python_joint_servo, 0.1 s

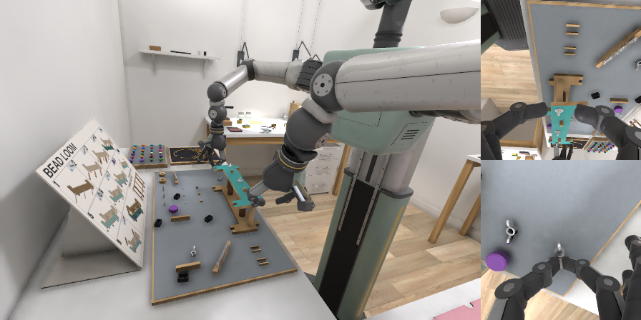R joints 106 78 -126 119 -70 -7 -169, 381 -412 50, 0 0 -100, 47 -88 0, 0, tips 0 -9 144, 23 82 143, 0 7 146, -23 84 143. L joints 102 45 -106 124 -56 11 -18, 423 76 158, -6 -40 -91, 99 -15 0, 28, tips 0 24 129, 23 -102 129, 0 -22 131, -23 -102 129. Torso joints 755. Camera 720 466 456, -43 -82 -37, -90 43 9
right.servo_j([1.844, 1.364, -2.196, 2.084, -1.230, -0.120, -2.951])
right.gripper.move(0.000)
right.move_thumb(0.000, -0.009, 0.144)
right.move_index(0.023, 0.082, 0.143)
right.move_middle(0.000, 0.007, 0.146)
right.move_ring(-0.023, 0.084, 0.143)
left.servo_j([1.778, 0.789, -1.852, 2.161, -0.983, 0.185, -0.320])
left.gripper.move(0.028)
left.move_thumb(0.000, 0.024, 0.129)
left.move_index(0.023, -0.102, 0.129)
left.move_middle(0.000, -0.022, 0.131)
left.move_ring(-0.023, -0.102, 0.129)
torso.move(0.755)

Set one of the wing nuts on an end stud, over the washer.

right.servo_j([1.863, 1.372, -2.180, 2.095, -1.262, -0.106, -2.944])
right.gripper.move(0.001)
right.move_thumb(0.000, 0.001, 0.140)
right.move_index(0.023, 0.078, 0.145)
right.move_middle(0.000, -0.008, 0.139)
right.move_ring(-0.023, 0.083, 0.144)
left.move_index(0.023, -0.102, 0.130)
left.move_middle(0.000, -0.021, 0.131)
left.move_ring(-0.023, -0.102, 0.130)
